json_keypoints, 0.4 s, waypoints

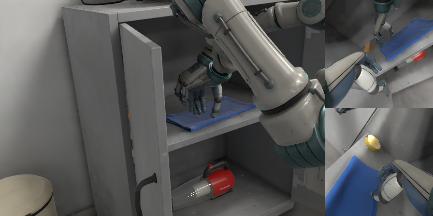R 689 -79 74, 16 -9 -98, 30 95 -4, 39, tips 15 20 122, 21 74 123, 4 74 123, -12 75 120, -28 76 107. L 495 28 116, 1 0 -100, -100 1 -1, 30, tips 15 -25 122, 21 -70 123, 4 -70 123, -13 -70 119, -28 -72 108. Camera -177 673 492, 76 -54 -36, -60 -80 -7
{"right": {"points": [669.7, -67.4, 192.0, 680.3, -106.7, 75.4, 697.8, -50.6, 72.9], "thumb": [15.3, 20.5, 122.0], "index": [20.8, 74.5, 123.0], "middle": [3.9, 74.1, 122.7], "ring": [-12.4, 74.7, 119.6], "little": [-27.6, 76.0, 107.5]}, "left": {"points": [494.5, 27.7, 235.5, 470.2, 28.3, 115.4, 520.3, 27.8, 115.7], "thumb": [15.1, -25.2, 121.6], "index": [21.3, -70.5, 122.7], "middle": [4.0, -70.1, 123.0], "ring": [-12.6, -70.4, 119.5], "little": [-27.6, -72.4, 107.9]}}

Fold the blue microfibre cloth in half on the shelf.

{"right": {"points": [645.0, -30.0, 192.2, 674.9, -59.6, 76.0, 676.9, -0.8, 76.4], "thumb": [14.9, 20.1, 122.0], "index": [20.8, 74.5, 122.9], "middle": [3.9, 74.7, 122.5], "little": [-27.9, 75.4, 107.5]}, "left": {"points": [494.2, 27.6, 235.4, 470.0, 28.2, 115.2, 520.0, 27.7, 115.6], "thumb": [15.0, -24.5, 121.8], "index": [21.3, -70.3, 122.6], "middle": [3.8, -70.8, 123.1], "little": [-27.7, -72.0, 108.2]}}
